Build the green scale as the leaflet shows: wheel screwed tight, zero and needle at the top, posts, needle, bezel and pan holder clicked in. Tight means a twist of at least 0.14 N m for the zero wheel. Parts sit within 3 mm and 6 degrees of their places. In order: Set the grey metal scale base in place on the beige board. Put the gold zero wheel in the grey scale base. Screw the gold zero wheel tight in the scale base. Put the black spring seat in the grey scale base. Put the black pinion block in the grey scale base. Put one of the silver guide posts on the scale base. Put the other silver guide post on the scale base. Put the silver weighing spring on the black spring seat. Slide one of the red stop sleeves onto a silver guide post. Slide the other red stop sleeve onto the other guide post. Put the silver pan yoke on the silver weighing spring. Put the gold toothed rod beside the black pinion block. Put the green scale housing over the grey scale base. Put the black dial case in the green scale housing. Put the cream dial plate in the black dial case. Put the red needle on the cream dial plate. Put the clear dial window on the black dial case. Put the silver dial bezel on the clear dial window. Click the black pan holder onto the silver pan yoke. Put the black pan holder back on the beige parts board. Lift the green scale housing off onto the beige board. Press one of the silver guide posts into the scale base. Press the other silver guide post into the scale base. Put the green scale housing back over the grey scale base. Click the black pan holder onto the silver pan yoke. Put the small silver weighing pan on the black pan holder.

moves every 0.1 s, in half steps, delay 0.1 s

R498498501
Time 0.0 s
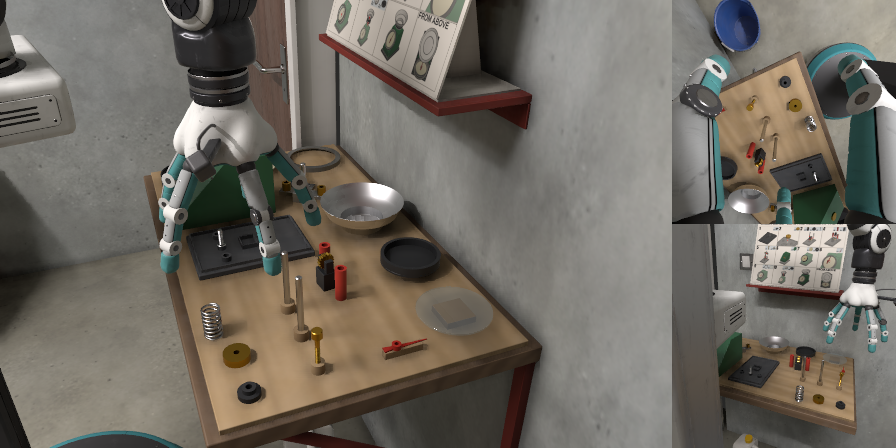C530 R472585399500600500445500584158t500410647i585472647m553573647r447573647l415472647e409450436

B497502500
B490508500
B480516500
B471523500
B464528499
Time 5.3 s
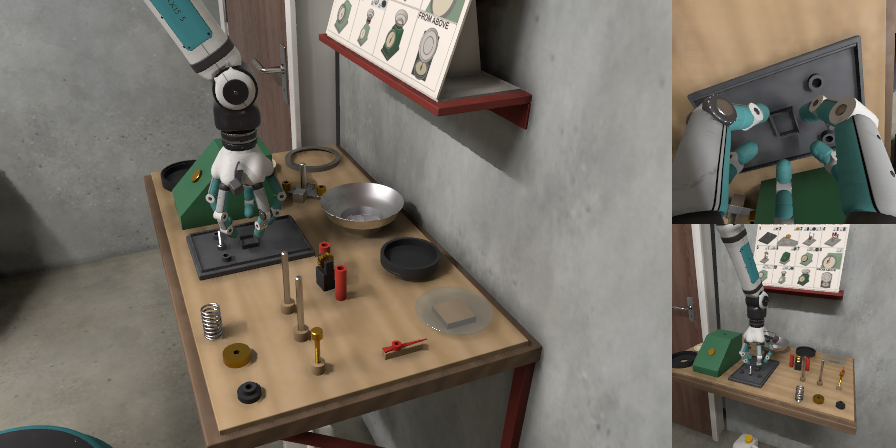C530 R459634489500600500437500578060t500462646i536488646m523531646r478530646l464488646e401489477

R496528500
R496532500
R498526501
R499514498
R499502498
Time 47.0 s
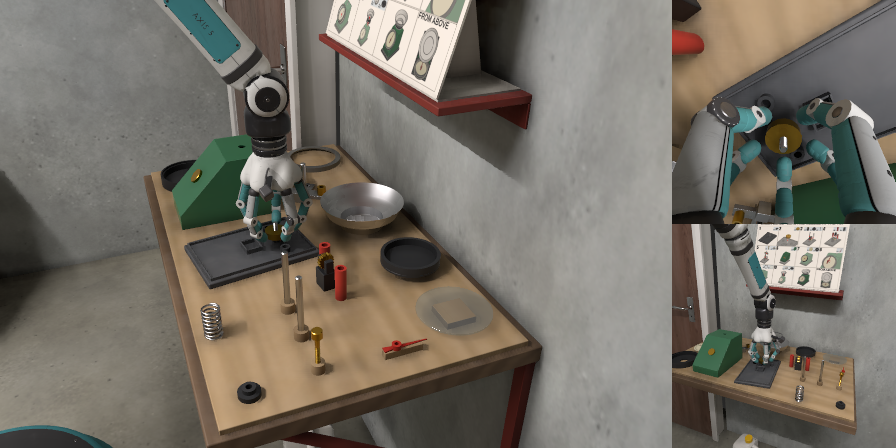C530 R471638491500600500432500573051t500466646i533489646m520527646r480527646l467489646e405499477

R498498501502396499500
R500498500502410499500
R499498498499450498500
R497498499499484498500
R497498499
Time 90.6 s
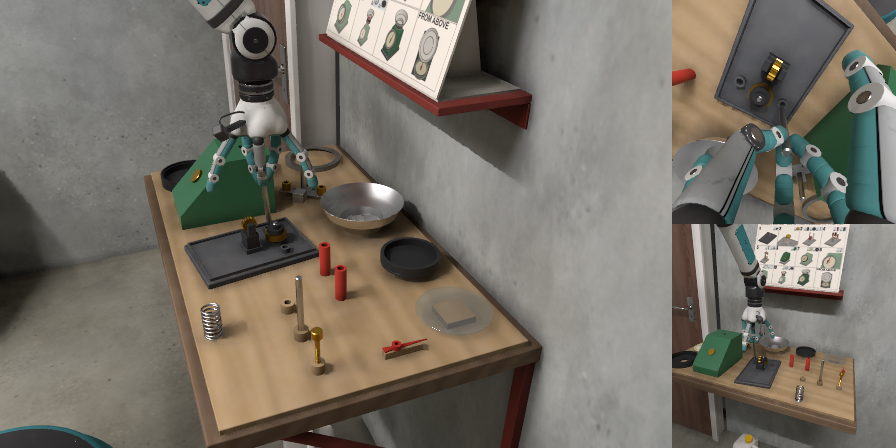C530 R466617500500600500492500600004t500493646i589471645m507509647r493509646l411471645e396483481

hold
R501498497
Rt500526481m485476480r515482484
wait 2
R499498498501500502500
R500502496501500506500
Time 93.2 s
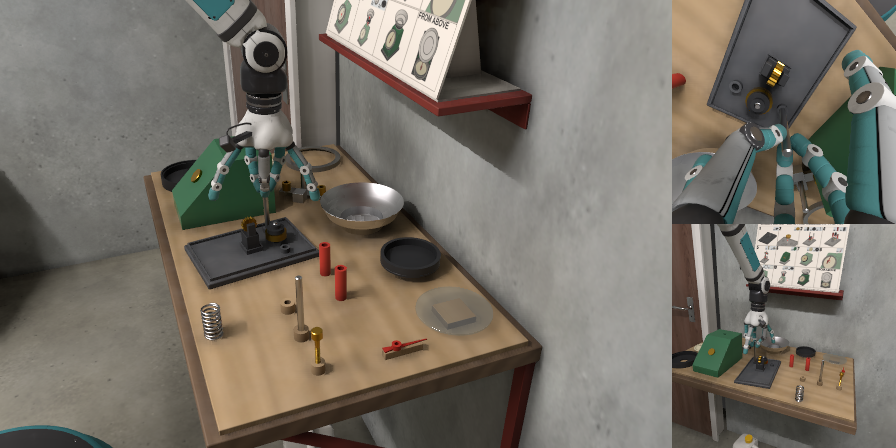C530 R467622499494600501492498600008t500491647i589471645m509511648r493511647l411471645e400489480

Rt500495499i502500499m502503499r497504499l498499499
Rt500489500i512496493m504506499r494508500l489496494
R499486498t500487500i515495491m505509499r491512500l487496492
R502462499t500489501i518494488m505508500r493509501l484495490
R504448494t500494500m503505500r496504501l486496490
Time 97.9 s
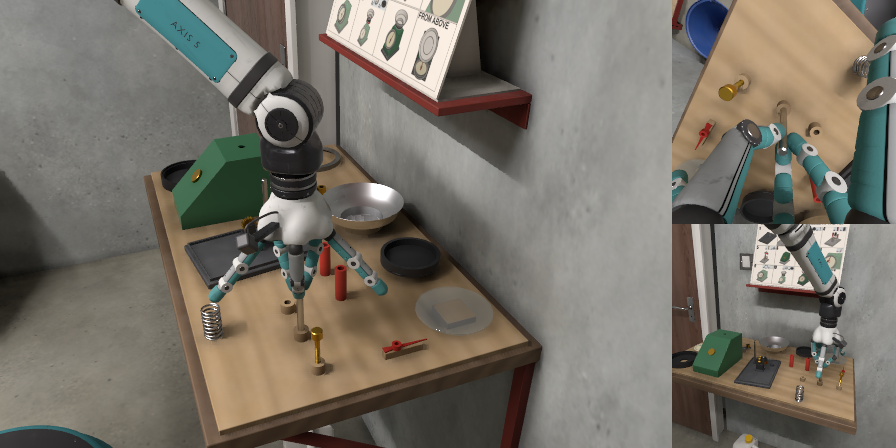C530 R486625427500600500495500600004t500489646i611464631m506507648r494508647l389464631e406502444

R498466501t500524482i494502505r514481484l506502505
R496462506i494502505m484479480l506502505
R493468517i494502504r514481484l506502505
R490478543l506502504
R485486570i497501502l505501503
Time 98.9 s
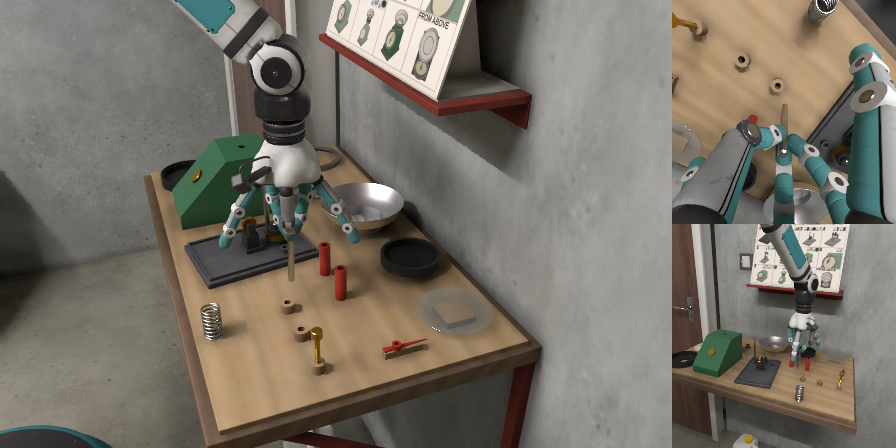C530 R482616453500600500494500600003t500490646i595469643m506508647r494508646l406469643e402490456

R480498595500498500500i499500500
R481498592i498501501l502500501
R483498587
R484502568
R489506546
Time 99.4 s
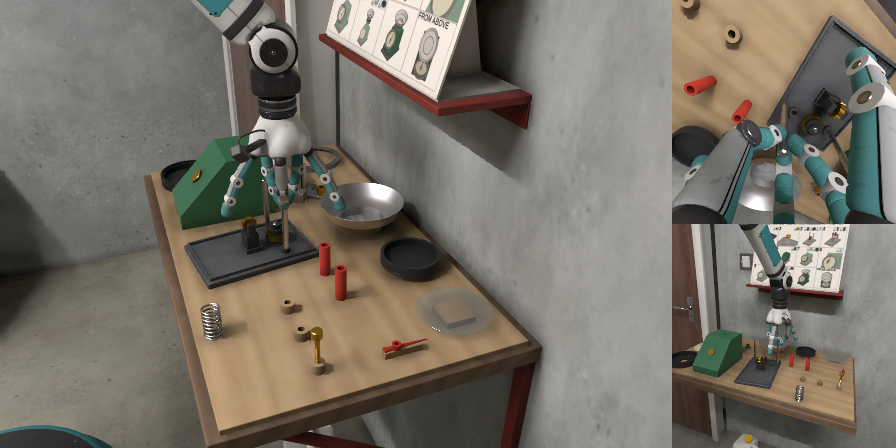C530 R477616478501600500492501600003t500490646i592470644m505508647r494508646l409470645e400486468

R493504521
hold
hold
hold
hold
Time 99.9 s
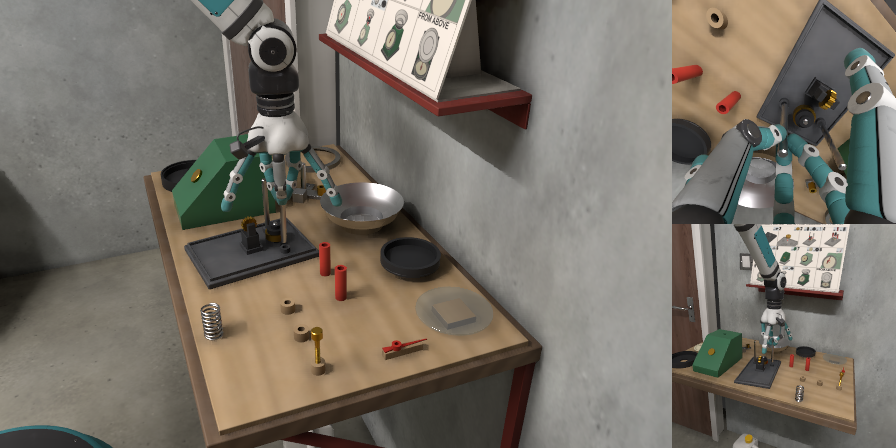C530 R476617482501600500492500600003t500490646i591471645m506507647r494508646l409470645e400487472

hold
R499498498
hold
Rt500522483i499500500m484478479
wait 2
R497500499i499500500
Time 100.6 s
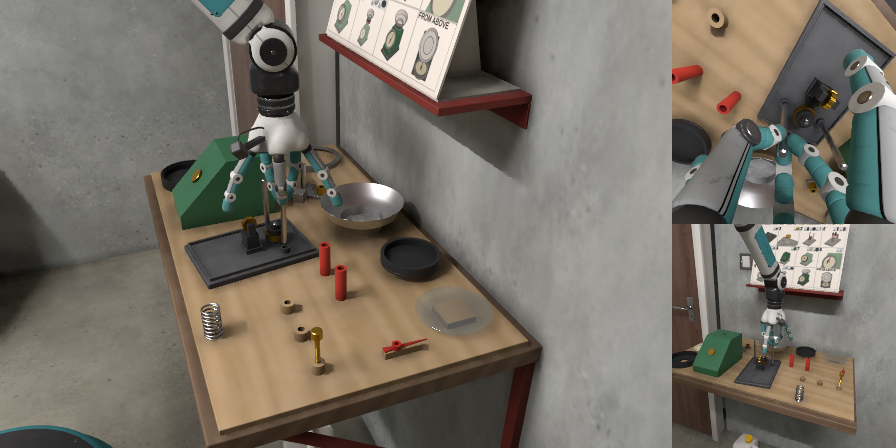C530 R477617482501600500492500600003t500490645i590471645m505507647r494508646l409470645e400487471

R495504498498500496500
R493508499
R496508500
R497510499
R499508498
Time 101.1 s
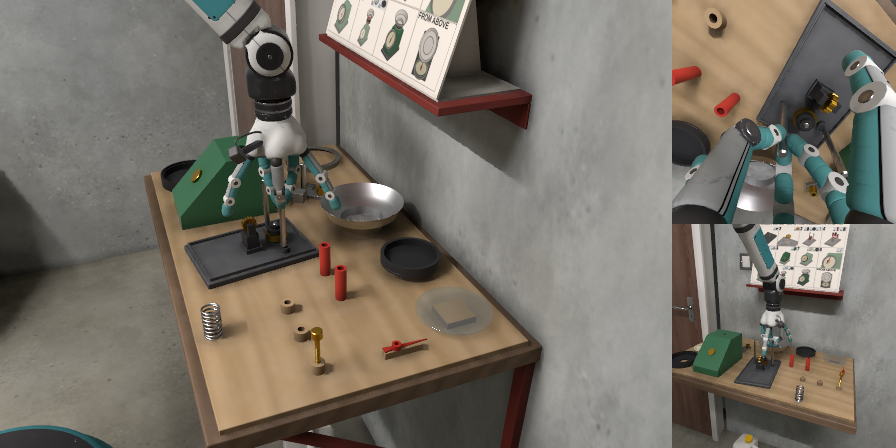C530 R476619482502600499492501600003t500490645i589471645m505507647r494508646l409470645e400487472

R499508498
R497512499
R497498499
R497498499500500500500
hold
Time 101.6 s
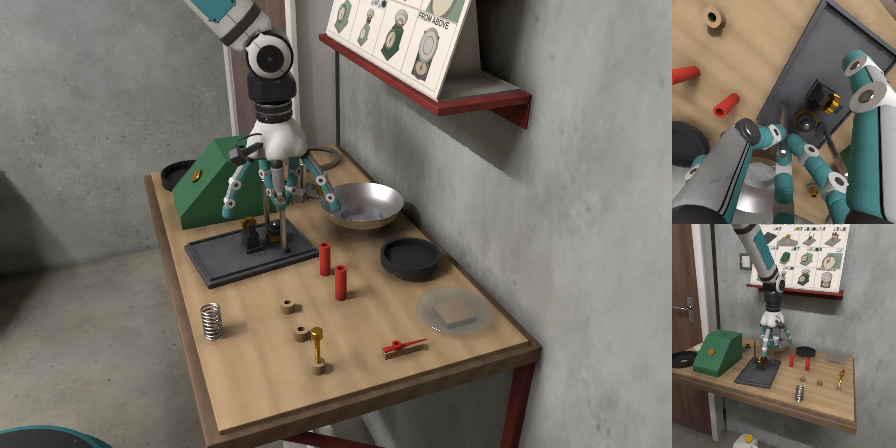C530 R476620482502600499492501600003t500490645i589471645m505507646r494507646l409470645e401488472

hold
hold
Rt500522485r514482484
R496498497
R496490497
R496482497502500499500
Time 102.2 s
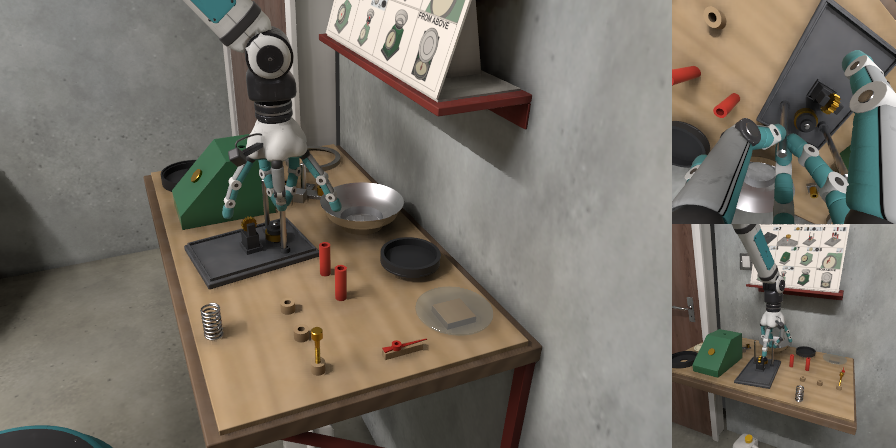C530 R476620482502600499492501600003t500489646i589471645m505507646r494507646l409470645e401488472

R497482499
hold
R498496501
hold
hold
R498500501499500498500
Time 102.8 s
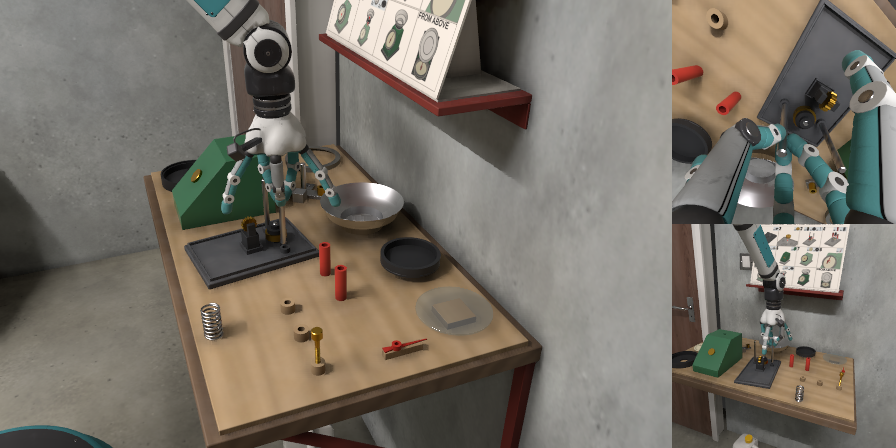C530 R476618482503600500492500600003t500489646i589471645m505507646r494507646l409470645e400486471

R501504502
R501508502
R498508501
R497508499
R497510499
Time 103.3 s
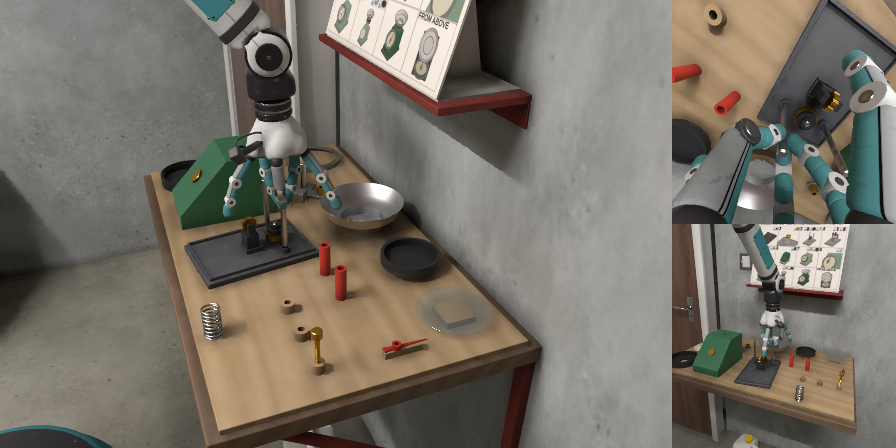C530 R476620482503600499492501600003t500489646i589471645m505507646r494507646l409470645e400487472

R497510499
R497508499
hold
R497500499
hold
hold
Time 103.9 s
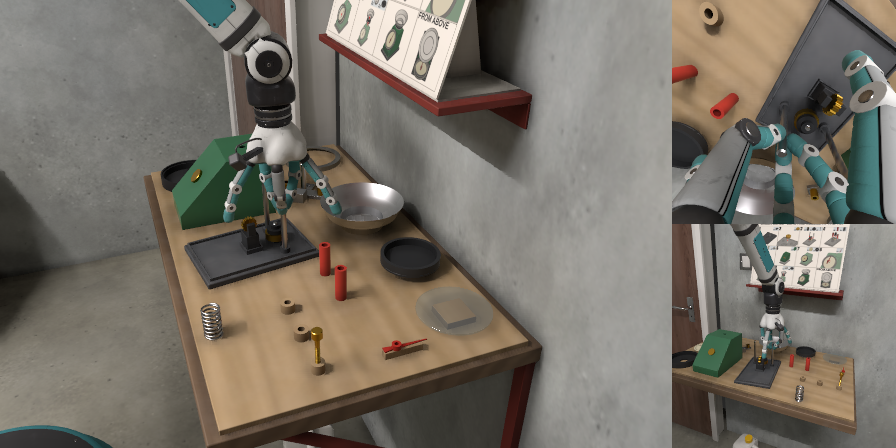C530 R476622482503600499492501600003t500489646i589471645m505507646r494507646l409470645e401488472

R499500498
R499502498
R497506499498500501500
R497506499
R499506498
hold
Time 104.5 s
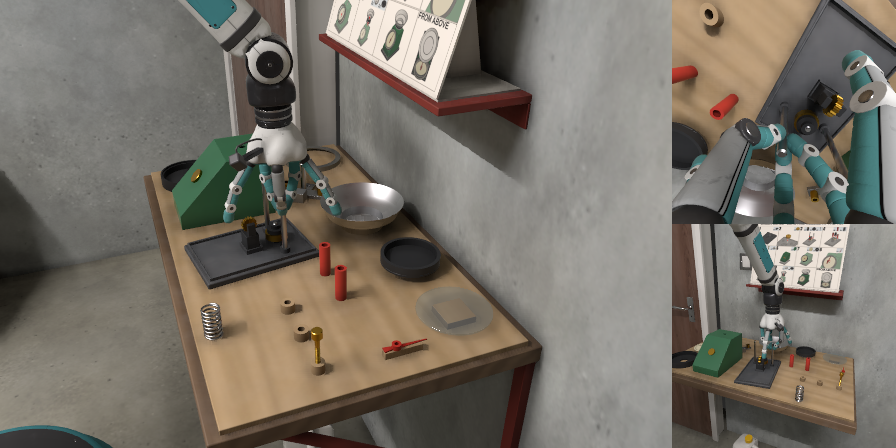C530 R476622482503600499492502600003t500489646i589471645m505507646r494507645l409470645e401489472

hold
R499508498t500514492m489486489r508489492
Rt500503499m498497499r501498499
Rt500499500m500501500r500501500
Rr500501500
Rt500499499m500501499r500500499
R497500499r500500499
Rt500496499m502503499r498503499
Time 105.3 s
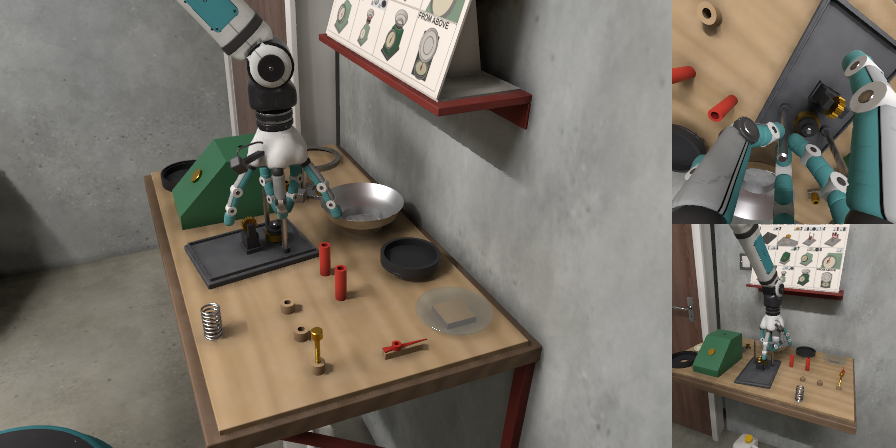C530 R476624482503600499492502600007t500487646i589471645m507509647r493509646l409470645e402490472

R497494499t500491500i511497494m506509499r495507500l490497494
R497474499t500488501i516495491m507511500r493510501l485495490
R496454497t500488501m508512500r493511501l484495489
R494452492t500491501i512496491m506509501r494509501l489497492
R491460478t500496501i509497492l492498493
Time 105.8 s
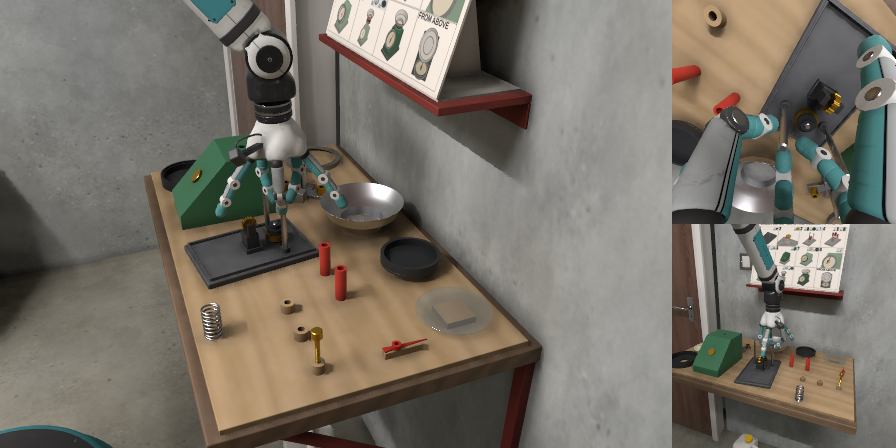C530 R476619482503600499492502600030t500475646i603467638m514518646r487518646l396466637e400486472

R484472450503502501500t500499500i507498494
R474484424i505498496l497499497
R466504409501502502500
R461520408l498499499
R459532409499502503500
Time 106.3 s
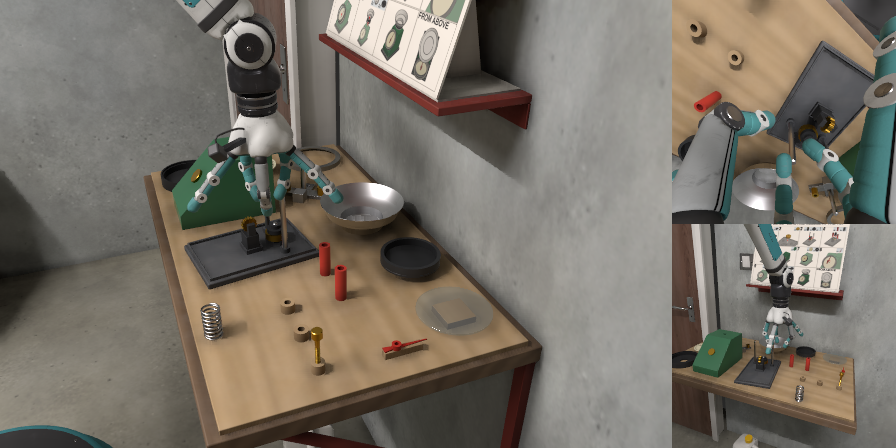C530 R471613467502600500493500600041t500471646i613463629m517523647r483523647l388464630e396479464

R458534411
R458534411499500503500
R458534411l499500499
R459534413
R463534420500502500500
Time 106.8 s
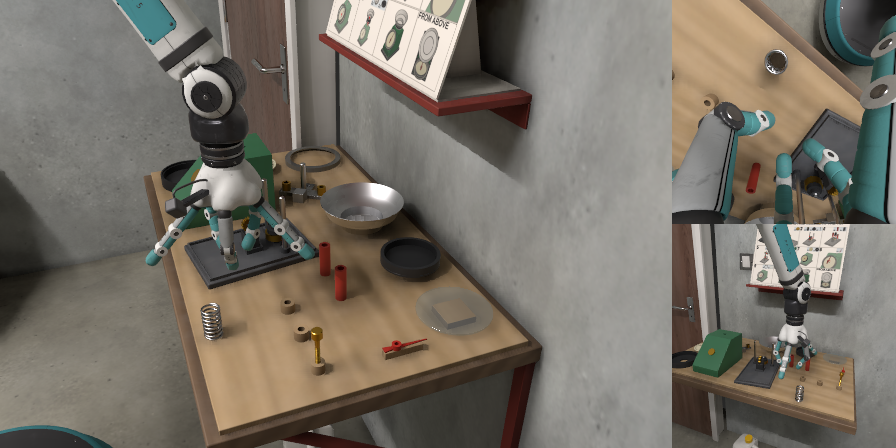C530 R460623443500600500494500600041t500471646i613463629m517524647r483523647l389464631e397480451

R470528439
R480522459
R489510478
R495502494
hold
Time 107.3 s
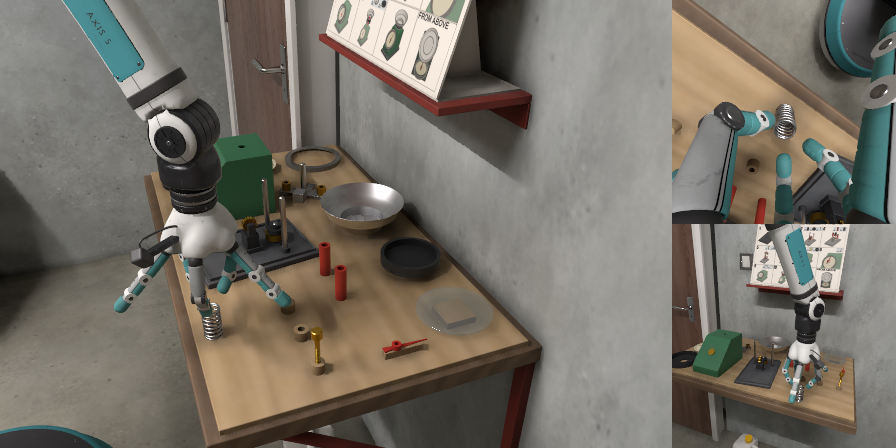C530 R454630428500600500495500600041t500471646i613463629m517524647r483523647l389464631e397484442

hold
hold
hold
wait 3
R496512502t500503500m498497500r502497500
R497524504t500505500m497496500r503496500
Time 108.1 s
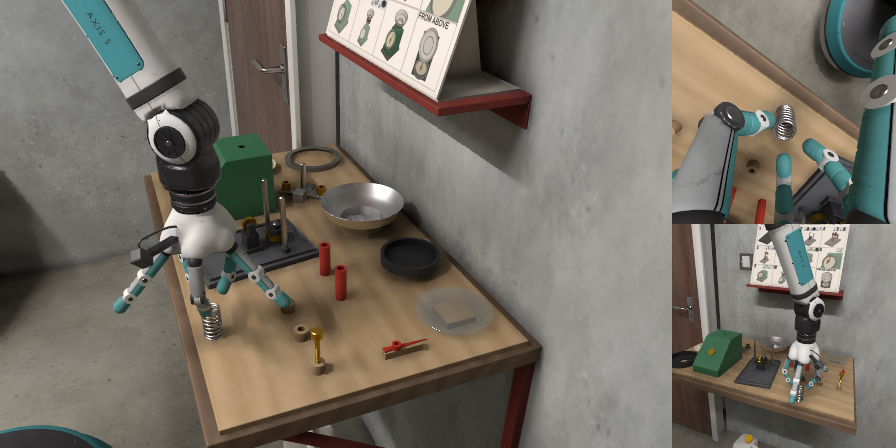C530 R453630428500600500495500600041t500471646i613463629m517524647r483523647l389464631e397484442

R496528502m497496500
R496524500t500505500m497496500r503496500
R496514500t500505500m497496500r503496500
Rt500505500m497496500r503496500
Rt500505500m497496500r503496500
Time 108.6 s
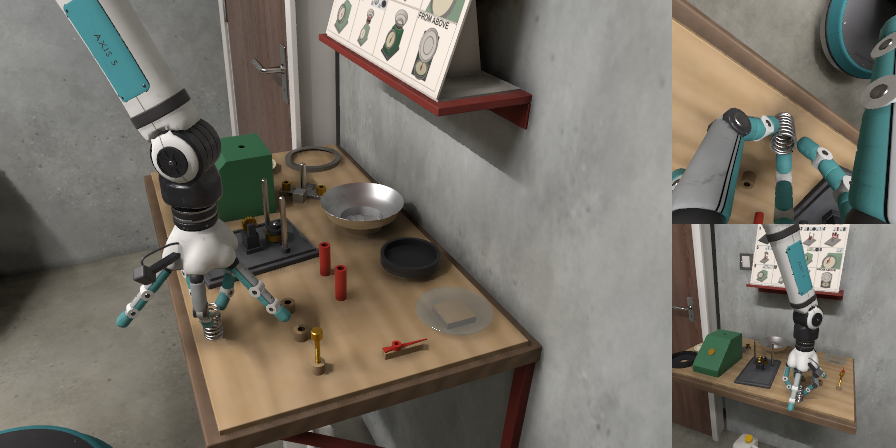C530 R453637428500600500495500600027t500479647i613463629m513518647r487518647l389464631e399488442

Rt500499500m497496500r500500499
Rt500502499m499499499r502497499
Rt500507496i499501501m496495496r504494496l499500499
Rt500513494i496502504m495493495r507490495l503501502
Rt500511494i493502506r506491495l506502505
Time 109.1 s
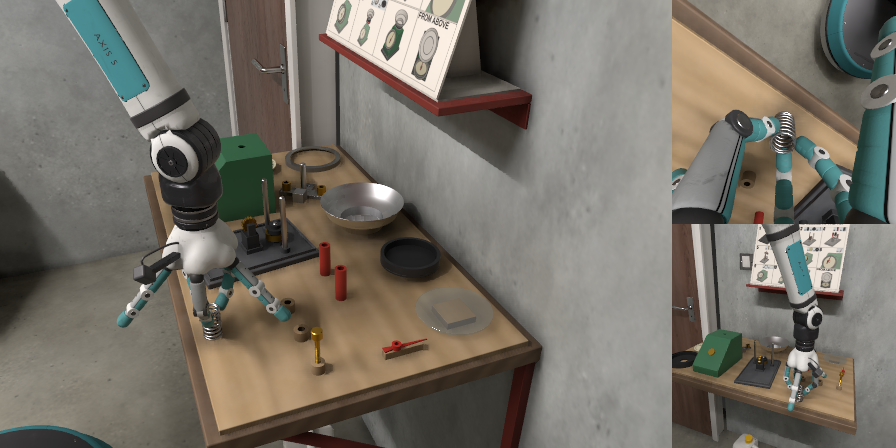C530 R453637428500600500495500600023t500480647i612464630m511515646r488517647l390464632e399488442

R499496503i494502505l507502505
R500486509500502500500i494502505l504501503
R502474521500506500500t500510495i494502505l502501501
R506466548500514500500t500511495i494502505m495493496r506491495
R509464573500524500500l499500499
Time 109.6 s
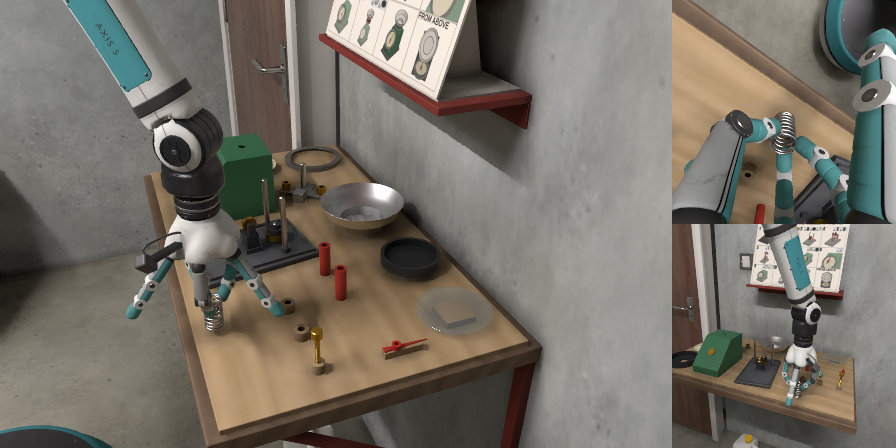C530 R454633432500600500498500600023t500481646i603466637m511515646r488517647l402468641e399486443

R512462588500528500500t500512494m494492495r506490494
R512462592500530500500t500513493m493491495r507489494
R514460591500532500500t500514492m493491494r507488493
R514460591500532500500l496498497
R517460588502532499500
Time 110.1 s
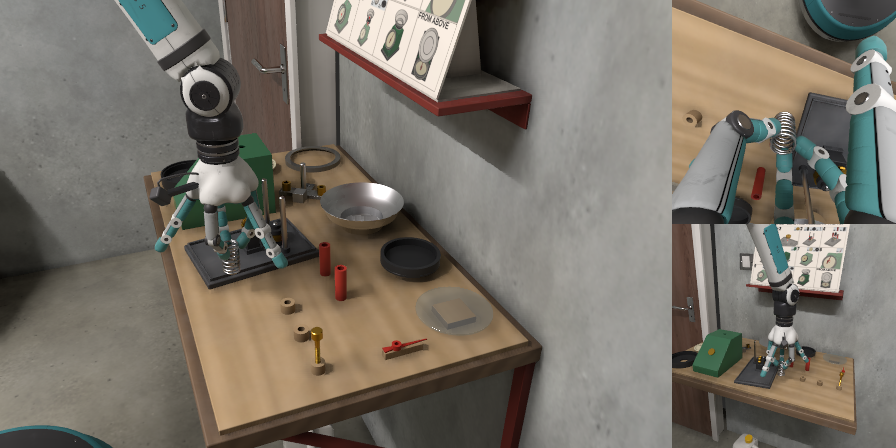C530 R458623456500600499526501597022t500481646i600468640m511515646r488517647l405469643e397480457

R516464586503534501500
R519468580503534501500
R519474575500534500500
R523482569500534500500
R525492564502534499500
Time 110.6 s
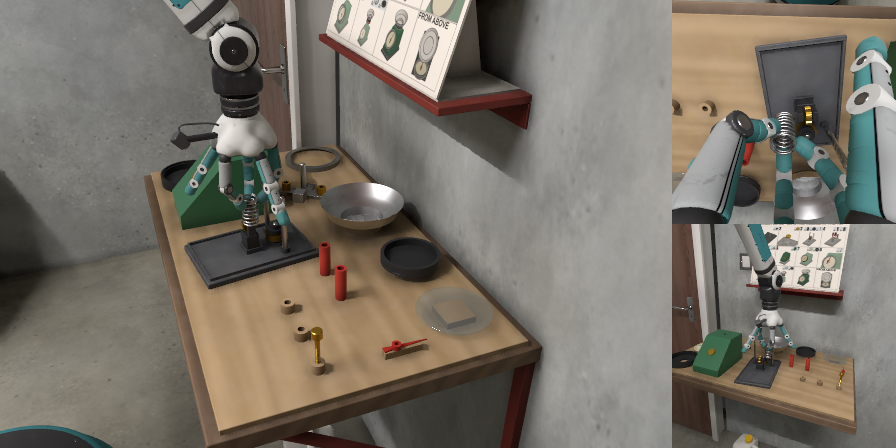C530 R464615478500600499555501583022t500481646i600468640m511515646r488517647l405469643e395477469

R529506555502532499500
R529518546500530500500
R520530532500522500500
R511532517500512500500
R503520505502506499500
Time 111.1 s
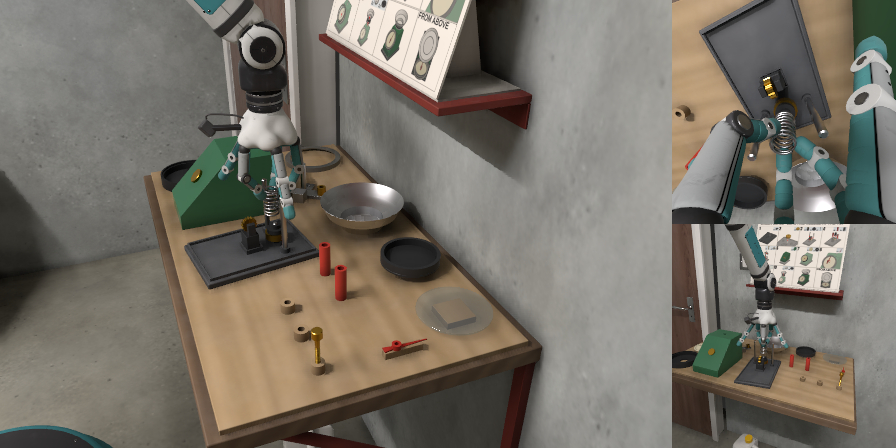C530 R471620491499600499575501566022t500481646i600468640m511515646r488517647l405469643e399485476

R500506500
R499498498
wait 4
R499498498
hold
hold
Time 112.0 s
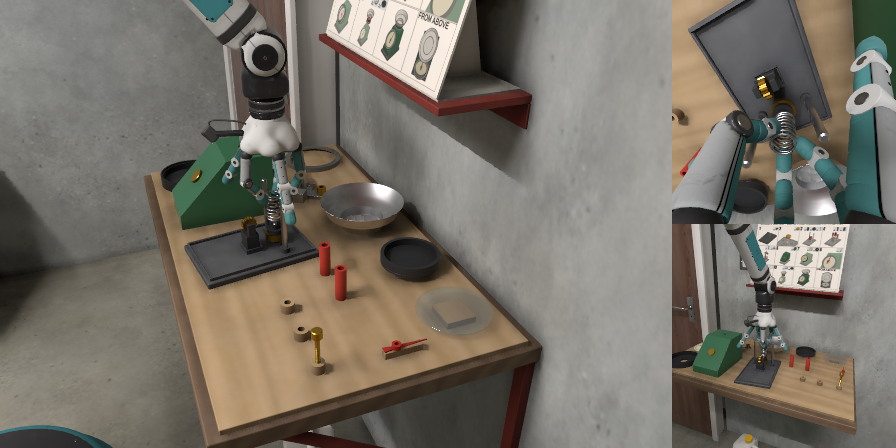C530 R471621491500600500576500565022t500481646i600468640m511515646r488517647l404469643e400487476

hold
R497500499499500498500
R497504499496500497500
R496506500496500496500
R497510499
R497510499
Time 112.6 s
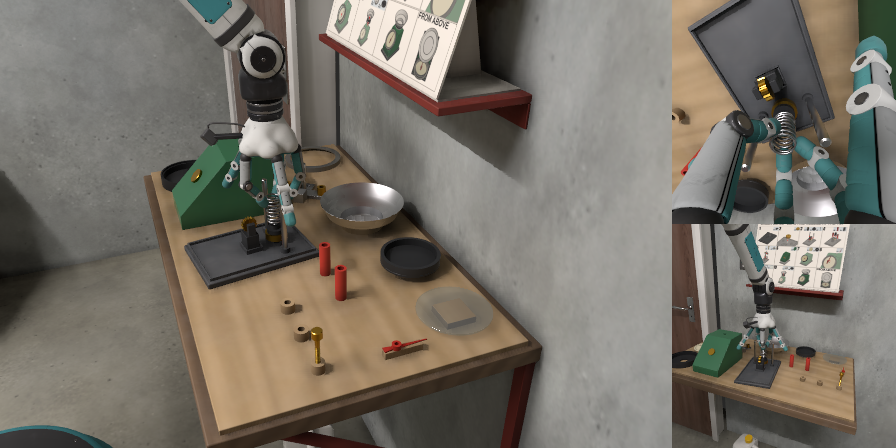C530 R471623491502600498576500565022t500481646i600468640m511515646r488517647l404469643e400488477

R498510496
R498508496
R497508499
R497506499m493492495r507487493
hold
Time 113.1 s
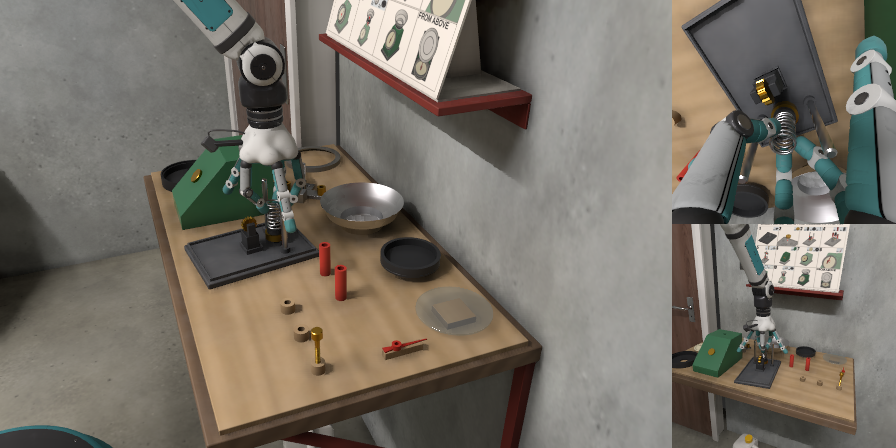C530 R471626491502600498576500565022t500481646i600468640m511515646r488517647l404469643e401489477

hold
hold
R497500499t500507497m497495498r504493497l498499499
Rt500499500m500499500r501500500l499500500
Rm501500500r500501500
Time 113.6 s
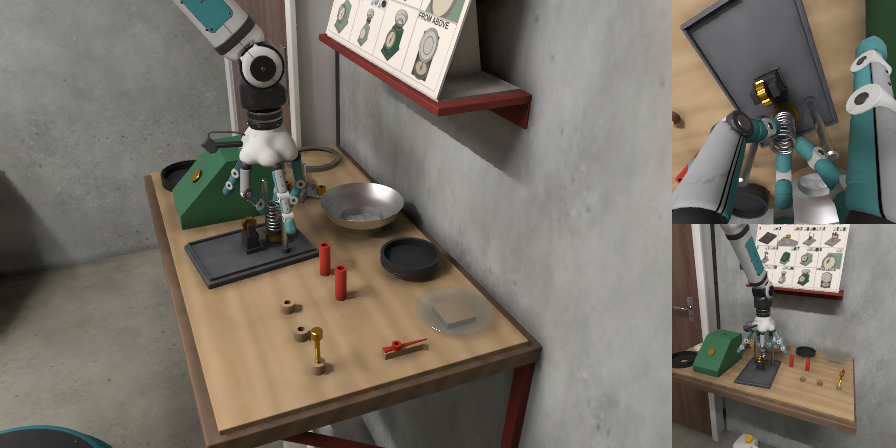C530 R471626491502600498576500565023t500481646i600468640m511515646r487517647l404468643e401490477

R497502499m500501500
Rt500500499m500501499r499500499
Rt500499499i501500499m501502499r499501499l498499499
Rt500495500i503499498m503505500r497503500l495498497
R499494498t500492500i508498494m505506500r496506499l490497493
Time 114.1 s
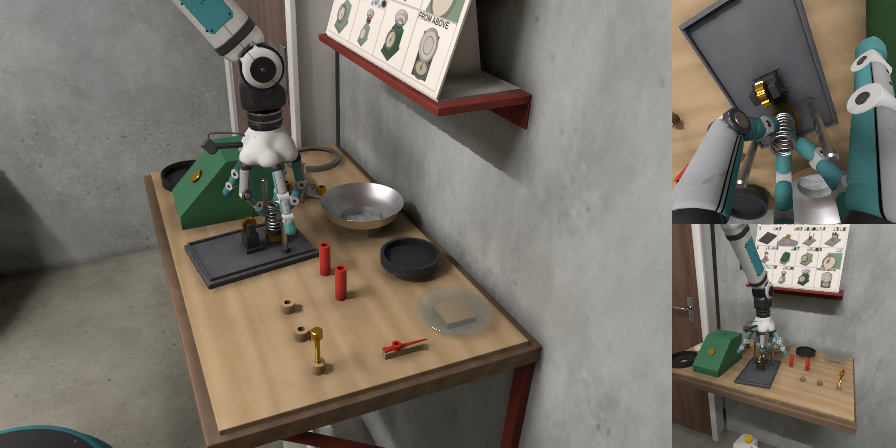C530 R471627491502600498576500565027t500479646i600468640m512517646r486519647l405469643e401490477

R500476500t500494501i508497493r497504500l487496490
R499458498r499502500l490497492
R502462490500496500500i504499497l495498496
R511474477501492502500m500500501l496499497
R528490457502484504500
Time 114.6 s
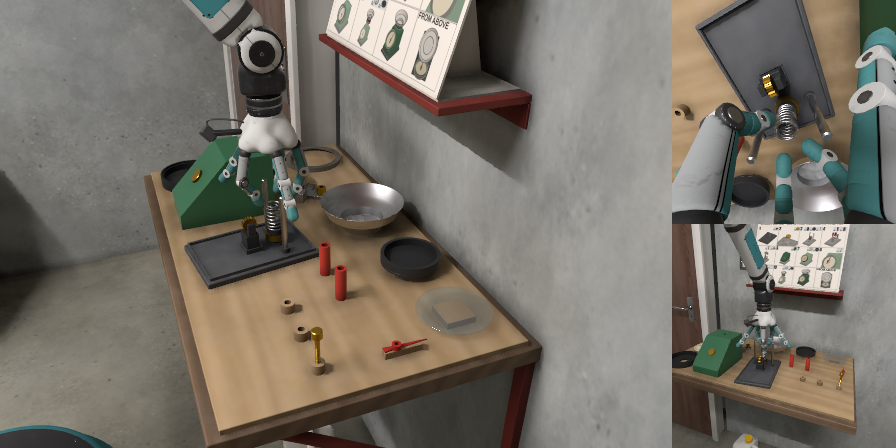C530 R472620489502600498575500567040t500472647i606466636m516523646r483523647l394466636e399486476

R544500445502474504500i504499497l496499497
R553510445502470504500i504498497l496499497
R557514454501468502500i504498496l496499496
R562520454500470500500l496499496
R560524450501474497500i503499497
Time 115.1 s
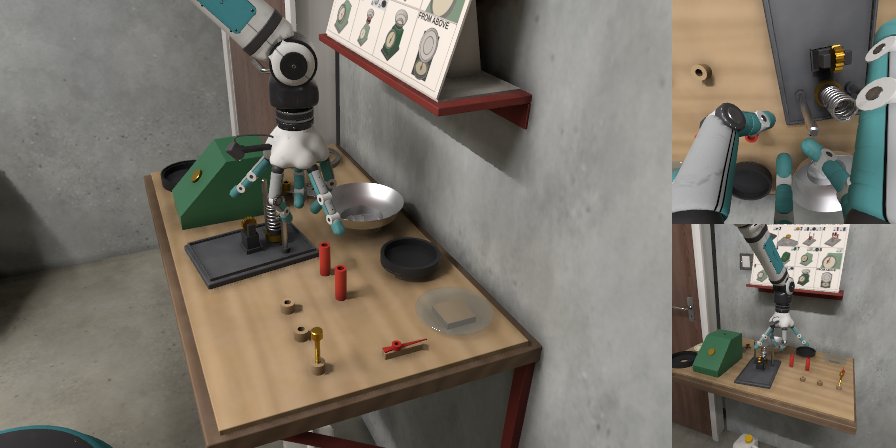C530 R485622476499600500555501583040t500472647i610464631m516522647r483523647l390465632e404495469

R546524457501482497500
R530520470501490497500
R513510487
hold
hold
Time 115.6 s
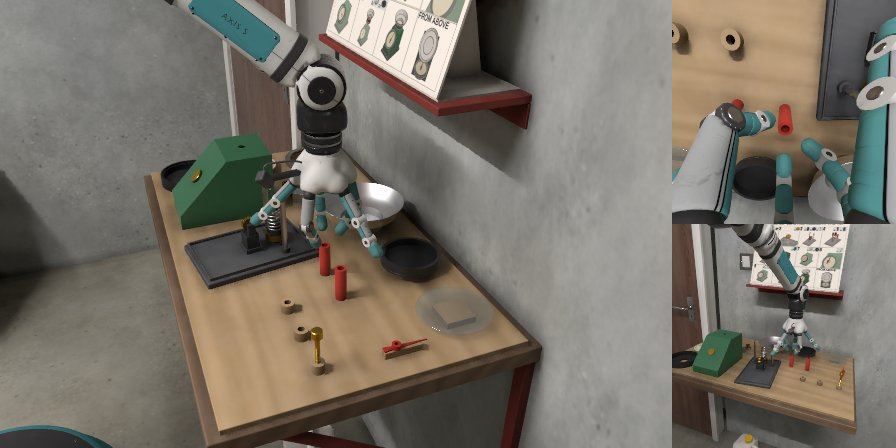C530 R495627468500600500545500589040t500472647i611464631m516522647r483523647l390465632e409508464

hold
R497498499
hold
R497506499t500504500m497497500r502497500l497499497
R496522500t500506500m497495500r503496500
R496534500m497495500r503496500
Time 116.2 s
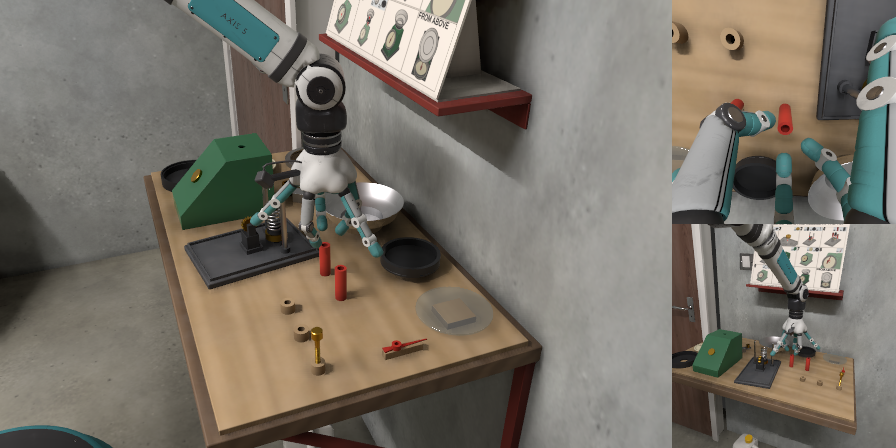C530 R495628468500600500545500589038t500473647i611464631m516522647r484522647l390465632e409508464

R496534502t500506500m497495500r503496500
R496524502t500506500m496495500r503496500
Rt500506500m496495500r503496500
R497498499500500500500t500506500m496495500r503495500
Rt500506500m496495500r503495500
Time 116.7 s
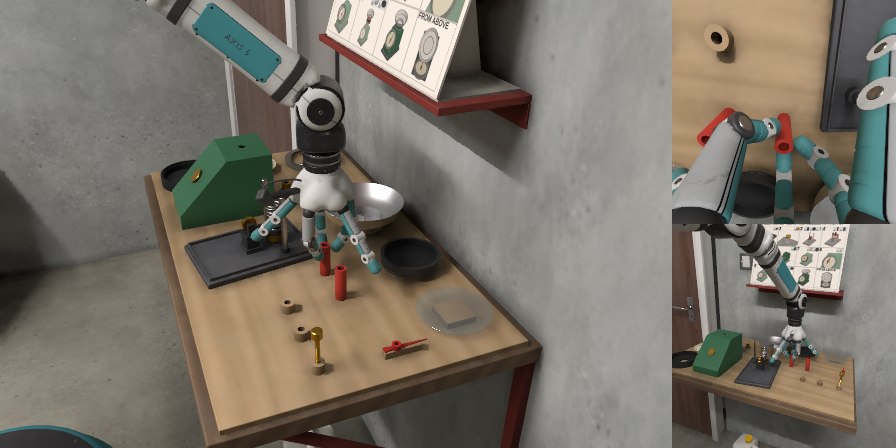C530 R494635468500600500545500589021t500482647i611464631m511515647r488516647l390465632e410514464

Rt500506499m496495499r504495499
Rt500503498i501500499m498497498r502498498
Rt500507495i499500500m496494495r504495496l499499499
Rt500511493i496501503m494491493r506492494l502500502
Rt500512493i494502505m493491494l506502505
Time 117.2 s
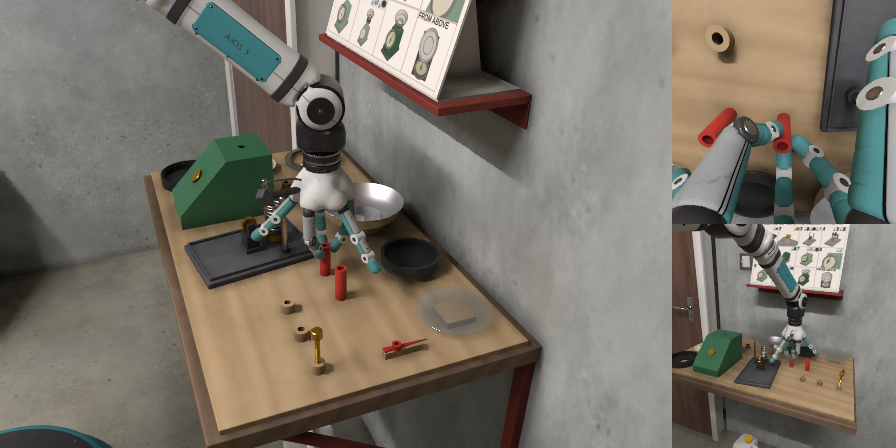C530 R494635468500600500545500589014t500485647i610464632m509511647r490514647l390464632e410514464

Ri495502504m494492495l507502506
Ri497501502r505492495l506502505
R497488499t500511494i498501501l505502504
R497472499
R496462504
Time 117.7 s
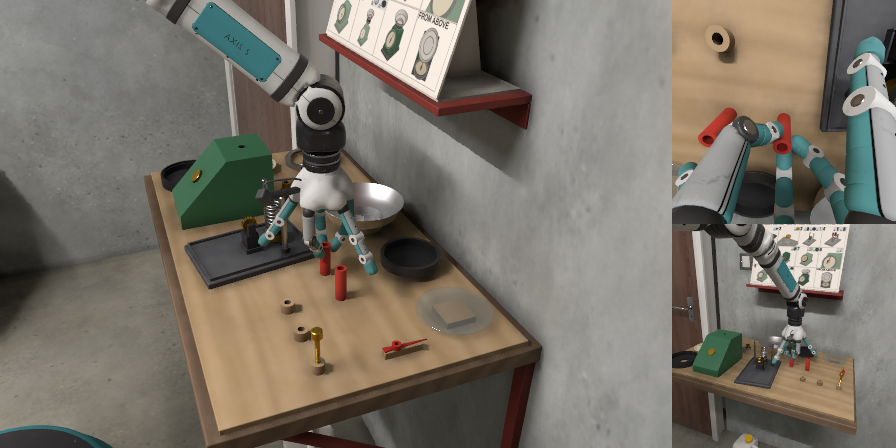C530 R494634468500600500545500589013t500486646i598468641m508511647r491513646l397467638e410513464

R488460512
R478454529
R465442546
R457434557
R452432561
